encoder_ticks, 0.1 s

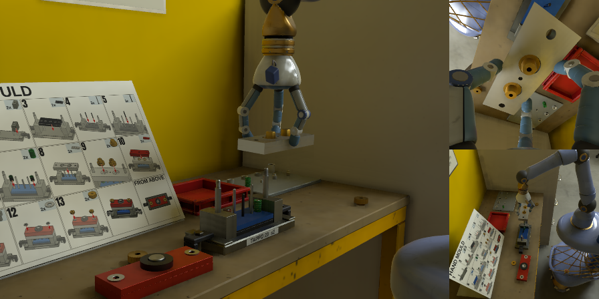R joints 26 15 48 101 -12 68 21, 464 100 168, 1 0 -100, 100 6 1, 76, tips 0 -40 148, 40 29 146, -40 29 146. Torso joints 445. Base. Camera -137 834 295, 70 -70 -16, -71 -71 1
2349,2221,2593,3201,1910,2824,2288,76,0,-40,148,40,29,146,-40,29,146,445,0,0,2048

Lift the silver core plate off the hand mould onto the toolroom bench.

2439,2209,2592,3219,1915,2818,2202,62,0,-2,132,43,9,144,-43,8,145,445,0,0,2048
